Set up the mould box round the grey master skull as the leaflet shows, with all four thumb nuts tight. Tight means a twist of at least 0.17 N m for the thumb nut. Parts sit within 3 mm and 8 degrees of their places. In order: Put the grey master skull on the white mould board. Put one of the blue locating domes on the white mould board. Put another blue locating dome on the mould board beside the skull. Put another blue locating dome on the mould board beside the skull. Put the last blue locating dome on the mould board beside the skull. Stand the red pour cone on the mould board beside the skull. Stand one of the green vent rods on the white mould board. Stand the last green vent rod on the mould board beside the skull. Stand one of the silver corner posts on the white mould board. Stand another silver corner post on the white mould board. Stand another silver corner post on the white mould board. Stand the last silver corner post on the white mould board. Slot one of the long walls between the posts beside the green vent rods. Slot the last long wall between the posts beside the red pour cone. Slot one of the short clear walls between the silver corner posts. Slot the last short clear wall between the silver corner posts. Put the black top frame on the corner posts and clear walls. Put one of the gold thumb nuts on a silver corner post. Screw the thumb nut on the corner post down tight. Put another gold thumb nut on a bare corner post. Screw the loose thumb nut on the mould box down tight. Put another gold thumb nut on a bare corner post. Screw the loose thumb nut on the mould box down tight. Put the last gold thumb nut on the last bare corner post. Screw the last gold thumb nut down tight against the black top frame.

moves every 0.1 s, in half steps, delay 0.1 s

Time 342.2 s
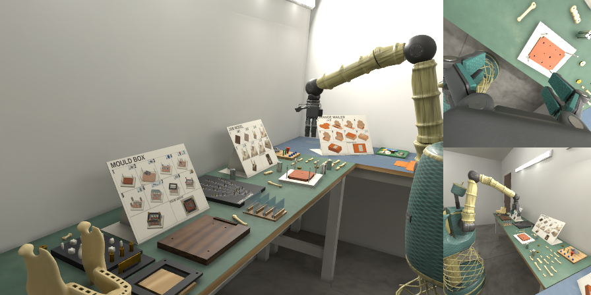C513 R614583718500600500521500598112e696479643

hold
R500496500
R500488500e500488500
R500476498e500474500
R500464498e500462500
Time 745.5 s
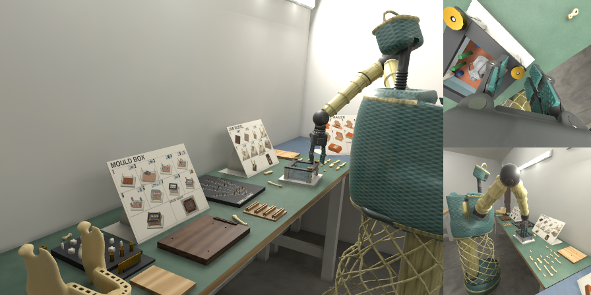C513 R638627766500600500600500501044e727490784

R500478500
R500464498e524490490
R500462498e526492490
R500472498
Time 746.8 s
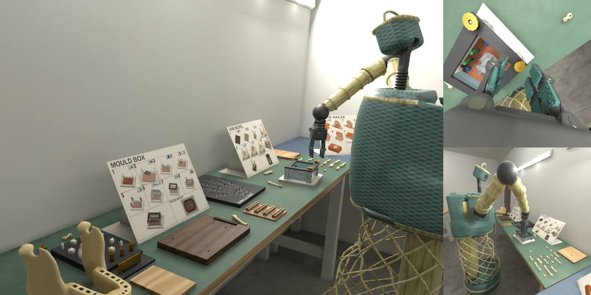C513 R635619765500600500600500503044e728487782

B500500523
B500500527
B500500531
R498500498 B500500536
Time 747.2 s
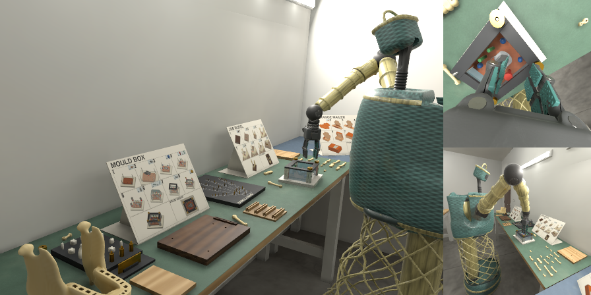C513 R626619762500600500600500510044e719487784

B500500540
R498498498 B500500545
R498498498 B500500549
B500500552
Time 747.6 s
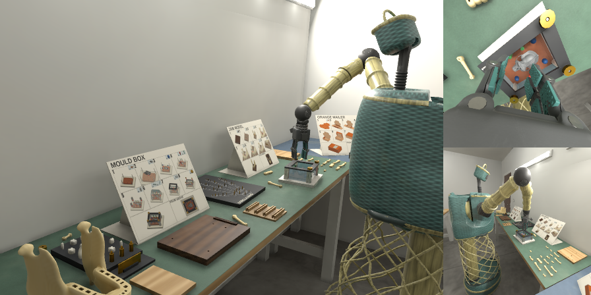C513 R608619753500600500597500523044e699487787

B500500556
B500500561
B500500564
R498500498 B500500566
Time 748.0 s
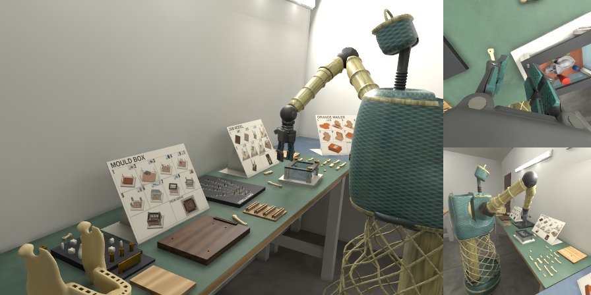C513 R586619737500600500592500539044e671487787

B500500570
B500500573
B500500575
B500500577
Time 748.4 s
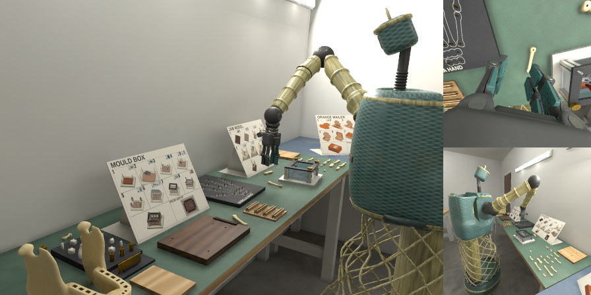C513 R564619713500600500581500558044e636487780

B500500579
B500500582
B500500583
B500500583
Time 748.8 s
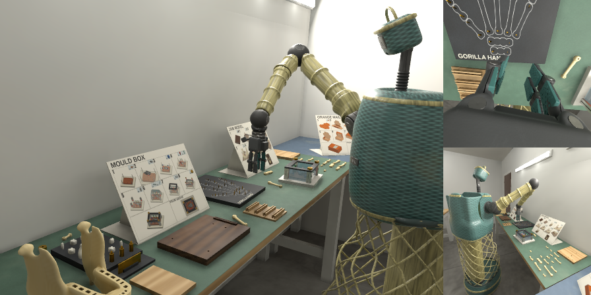C513 R543619676500600500562500578044e591487758

B499500585
B499500586
B500500585
B500500586
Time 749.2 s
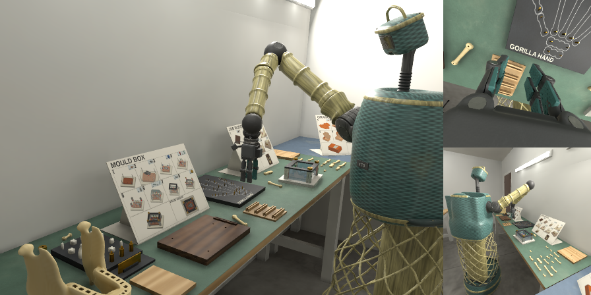C513 R535619643500600500543500590044e566487737

B500500587
R502498498 B500500587
B500500585
B500500583
